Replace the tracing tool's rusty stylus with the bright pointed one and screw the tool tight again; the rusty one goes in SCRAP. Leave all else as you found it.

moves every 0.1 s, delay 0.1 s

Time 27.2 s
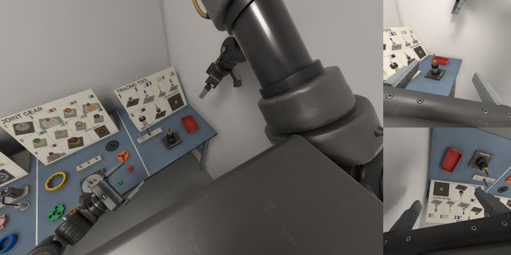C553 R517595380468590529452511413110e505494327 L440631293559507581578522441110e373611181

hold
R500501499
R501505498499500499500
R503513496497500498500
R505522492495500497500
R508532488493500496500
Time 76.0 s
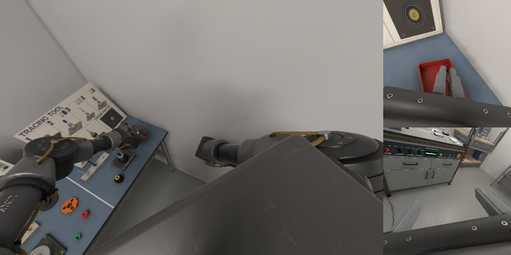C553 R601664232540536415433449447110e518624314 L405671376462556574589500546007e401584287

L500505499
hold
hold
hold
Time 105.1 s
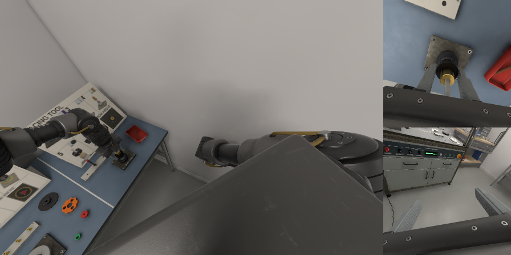C553 R601663232540536415433449447110e518624314 L398665327501600500542500591043e379563279

L500500501500558500500
L500500501500559500500
R500500500 L500500501500558500500e504492504
L501500502500558500500e502498501
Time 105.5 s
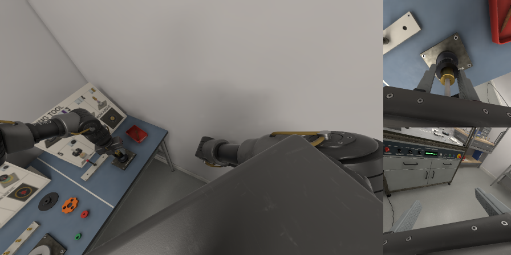C553 R601663232540536415433449447110e518624314 L398666327500600500596500529043e381558282

L501500502500559500500e501500500
L501500502501559500500e500499500
L501500502501558499500e499499499
L501500501500558499500e499501499
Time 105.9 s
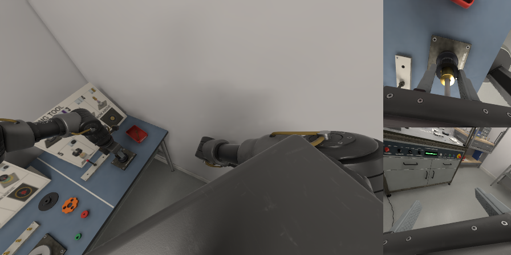C553 R601664232540536415433449447110e518624314 L398666327500600500586500449043e382557283

L501500501500558500500e499501498
L502500501500558500500e500502500
L502500501500558500500
L501500501500545499500
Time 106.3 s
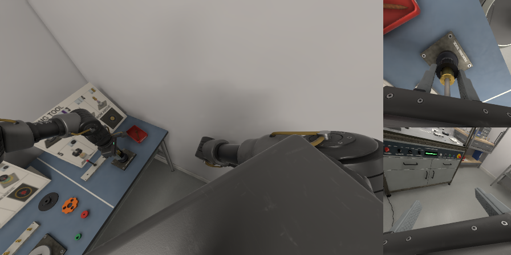C553 R601664231540536415433449447110e518624314 L398666327499600500519500402043e382557282

L501500500500524499500
hold
hold
R500500500
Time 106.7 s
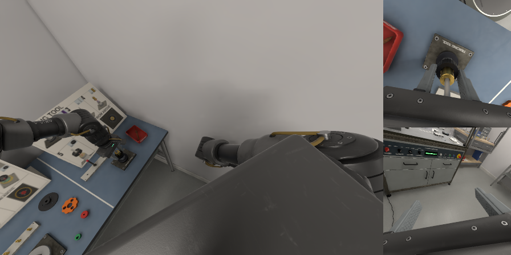C553 R601664231540536415433448447110e518624313 L398666327500600500478500403043e382555283

L501500500500499500511
hold
hold
hold
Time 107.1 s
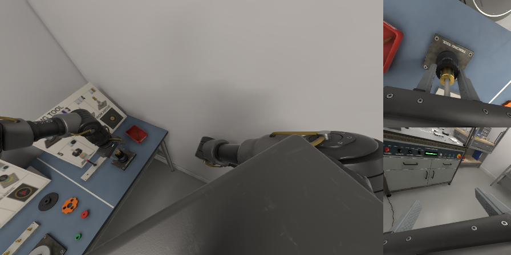C553 R601664232540536415433449447110e518624314 L398666327500600500478500402051e382555283

L500500500500496500500
L500500500500477500500
L500500500500456500500
L500500500500444500500
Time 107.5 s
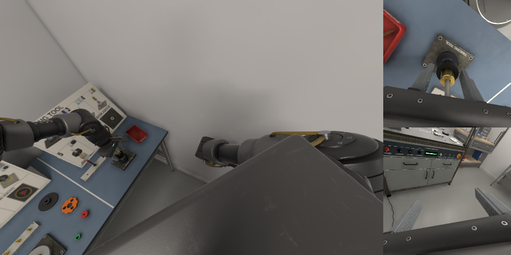C553 R601664232540536415433448447110e518624314 L398666327500600500499500400054e382556283

L499500500500441500500
L500500499500441500500
L500500500500442500500
L500500500500442500500
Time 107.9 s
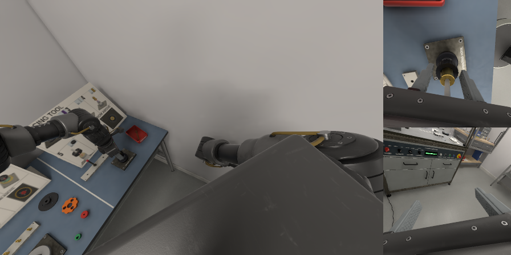C553 R601664232540536415433449447110e518624314 L398666327500600500574500433054e379562280

L500500500500443500500
L500500500500442500500
L500500500500442500500
L500500500500442500500
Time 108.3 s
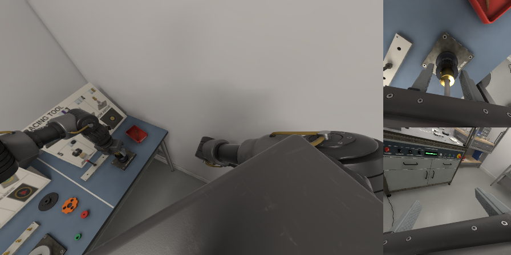C553 R601664232540536415433449447110e518624314 L398666327500600500600500509054e378568277

L500500500500442500500
L500500500500443500500e501509499
L500500500500443500500e501504500
L500500500500442500500e501502501
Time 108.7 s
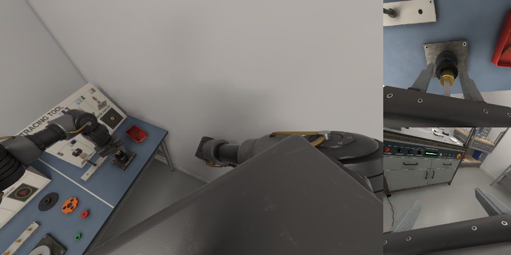C553 R601664232540536415433449447110e518624314 L398666327500600500560500580054e378573275

L501500499500441500500e500501500
L500500499500442500500
L500500500500442500500e501500501
L500500500500442500500e501498502
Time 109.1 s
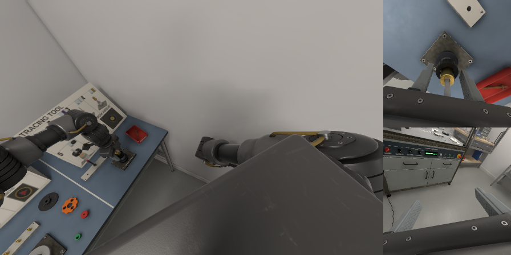C553 R601664232540536415433448447110e518624314 L398666327500600501491499600054e378575275

L501499501500442500500e501497502
L500500500500441500500e500499500
L500500500500446500500e500499500
L500500499500465499500
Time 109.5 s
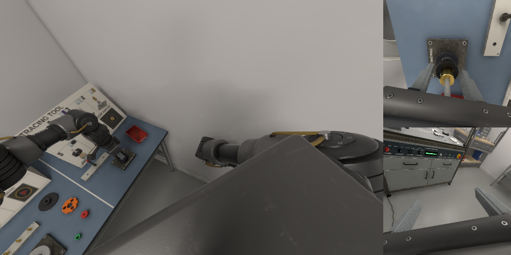C553 R601664232540536415433448447110e518624313 L398666327499600500414499551054e378574275

hold
L500500500500498500500
L500500500500500500476
hold
hold
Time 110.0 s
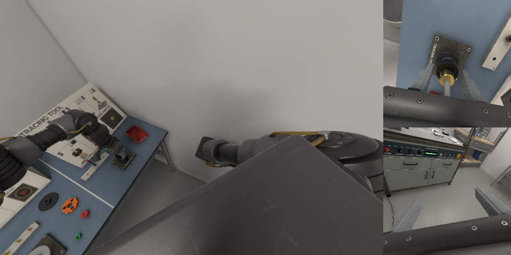C553 R601664232540536415433449447110e518624314 L398666327500600500405500532054e378574275

hold
hold
hold
L500500500500504500500
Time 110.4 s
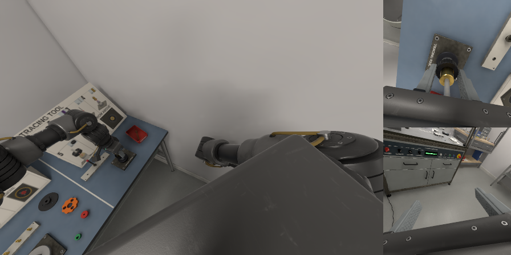C553 R601664232540536415433449447110e518624314 L398666327500600500405500532043e378574275

L500500500500523500500
L500500500500545500500
L500500500500555500500
L500500500500557500500
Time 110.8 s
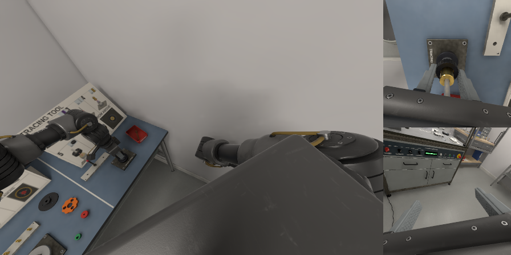C553 R601664232540536415433449447110e518624314 L398666327500600500427500569043e378572276

L500500500500558501500e502485506
L500500500500558501500
L500500500500558501500
L500500500500558500500
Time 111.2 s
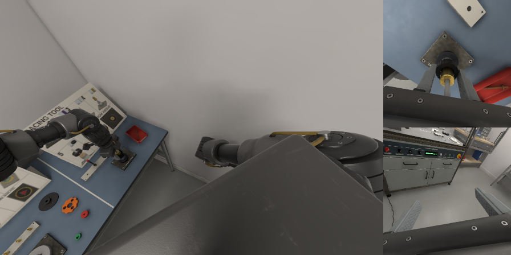C553 R601664232540536415433449447110e518624314 L398666327500600500491500600043e378567278

L500500500500559500500e504484507
L500500501500558500500
L500500501500558500500
L500500501500559500500
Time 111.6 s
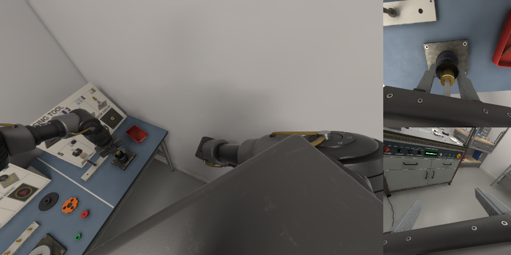C553 R601664232540536415433449447110e518624314 L398666327500600500568500574043e380561281

L500500501500558500500e504491504
L501500501500557500500e502498502
L501500501500558500500e501499500
L501500501500559500500e501499500
